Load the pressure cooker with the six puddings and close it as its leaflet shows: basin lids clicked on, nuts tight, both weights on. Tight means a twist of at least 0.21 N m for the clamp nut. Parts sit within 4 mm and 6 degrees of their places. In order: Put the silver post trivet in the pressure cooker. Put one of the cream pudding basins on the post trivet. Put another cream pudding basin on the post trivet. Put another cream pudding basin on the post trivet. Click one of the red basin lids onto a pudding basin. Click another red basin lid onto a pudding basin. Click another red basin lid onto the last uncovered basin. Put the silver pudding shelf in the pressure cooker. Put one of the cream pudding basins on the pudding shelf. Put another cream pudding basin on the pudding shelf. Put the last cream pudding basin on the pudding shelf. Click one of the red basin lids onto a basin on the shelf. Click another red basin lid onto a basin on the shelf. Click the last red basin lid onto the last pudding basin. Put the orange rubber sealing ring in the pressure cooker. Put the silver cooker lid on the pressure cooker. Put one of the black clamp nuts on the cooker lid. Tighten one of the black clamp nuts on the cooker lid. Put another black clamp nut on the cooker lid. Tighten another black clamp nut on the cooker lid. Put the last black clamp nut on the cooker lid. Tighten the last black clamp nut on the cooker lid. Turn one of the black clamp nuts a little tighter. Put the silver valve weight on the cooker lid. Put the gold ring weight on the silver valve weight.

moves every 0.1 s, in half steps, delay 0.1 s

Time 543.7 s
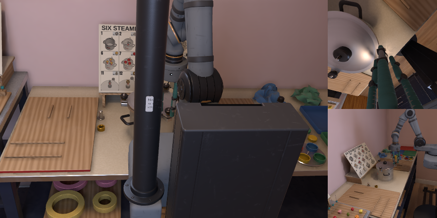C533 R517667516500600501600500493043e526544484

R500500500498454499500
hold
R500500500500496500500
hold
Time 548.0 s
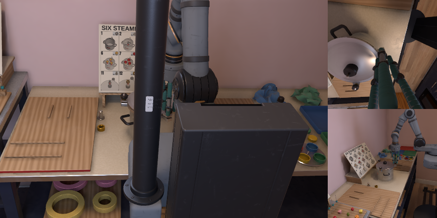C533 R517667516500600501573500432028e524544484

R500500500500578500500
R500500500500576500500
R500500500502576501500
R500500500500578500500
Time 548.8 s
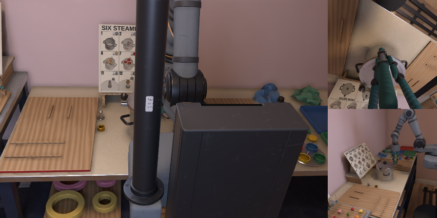C533 R517667516501600500463501407028e519544483

R500500500502576501500
R500500500502578501500
R500500500500578500500
R500500500500578500500
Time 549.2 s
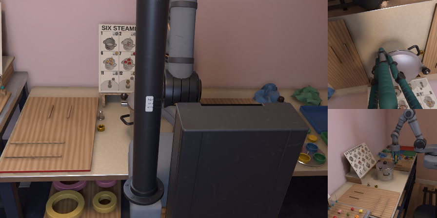C533 R517667516501600500417501444028e517544482

R500500500502560501500
R500500500500528500500
hold
hold
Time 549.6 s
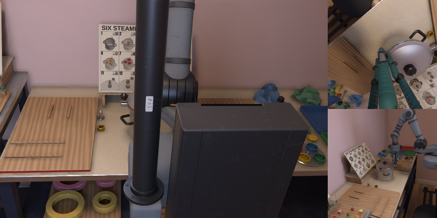C533 R517667516501600500403501476028e516545482

R500500500500500500515
hold
hold
hold
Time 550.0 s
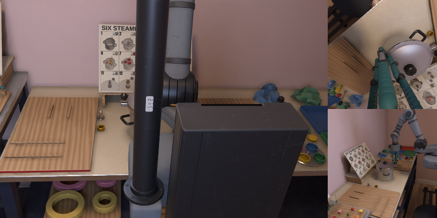C533 R517667516501600500403501476036e516545482

hold
hold
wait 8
R500500500500486500500
R500500500500462500500
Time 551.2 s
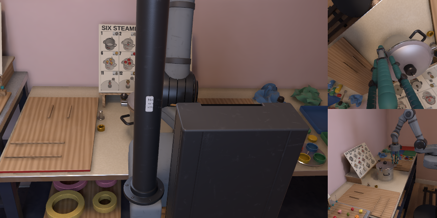C533 R517667516501600500403501474043e516545482

R500500500500444500500
R500500500500440500500
R500500500500440500500
R500500500500440500500
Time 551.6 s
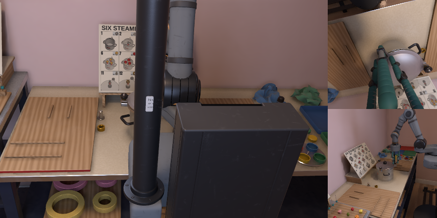C533 R517667516501600500422501437043e517544482

R500500500500440500500
R502500501500440500500
R502500501500440500500
R500500500500440500500
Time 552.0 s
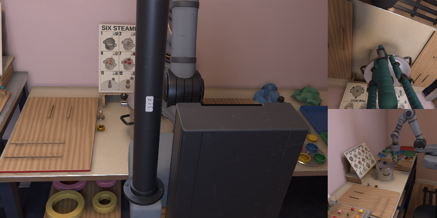C533 R517667516501600501459501409043e518544483

R498500499500440500500
R500500500500442500500
R500500500500442500500
R500500500500440500500
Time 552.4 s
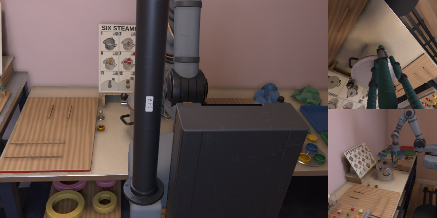C533 R517667516501600501503501400043e519544483

R501500498500440500500
R501500498500440500500
R500500500500440500500
R499500502500440500500
